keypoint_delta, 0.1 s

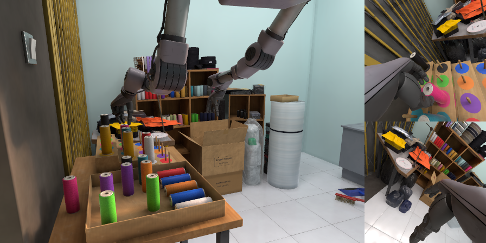R 172 236 1360, 0 100 0, -31 0 95, 96, tips 15 -12 123, 26 105 124, 5 106 125, -16 106 122, -40 102 103. L -264 215 1061, 0 100 1, 75 1 -66, 37, tips 15 -20 124, 23 -71 125, 5 -72 125, -12 -43 56, -28 -40 50. Base. Camera 420, 0 20 98, 100 2 0

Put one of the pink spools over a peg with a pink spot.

R500500500 L507466484513500491486500511t500509500i501489500m500491500r500502506l501502505 B500500500
